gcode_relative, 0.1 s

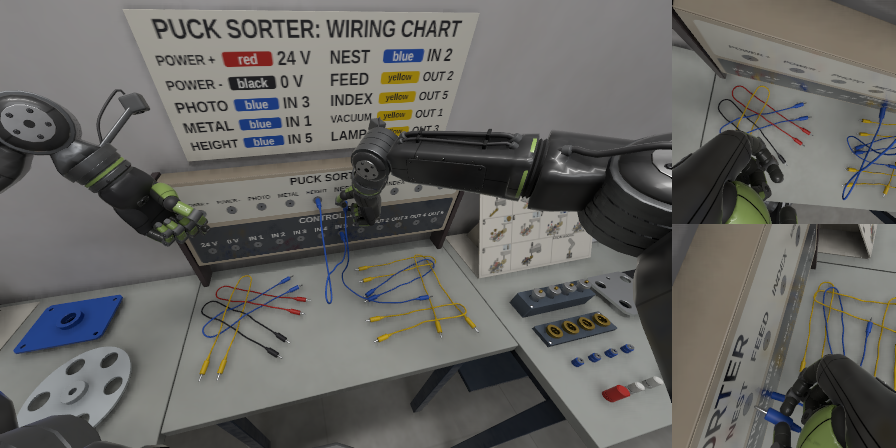R 565 108 251, 25 72 -65, 32 -70 -64, 1, tips 17 34 107, 18 56 109, 7 45 62, -10 43 56, -22 42 51. L 351 300 331, -5 -87 -49, -37 -44 82, 13, tips 17 -27 107, 17 -67 108, 6 -43 74, -10 -40 66, -22 -39 60. Base. Head 13 40. Camera 106 22 598, 74 17 -64, 23 -97 0

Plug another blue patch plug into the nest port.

T1 G91 G1 X1.9 Y0.4 Z-1.0 A0.0 B0.0 C0.0 S0.0
T2 G91 G1 X0.0 Y0.0 Z0.0 A0.0 B0.0 C0.0 S13.0
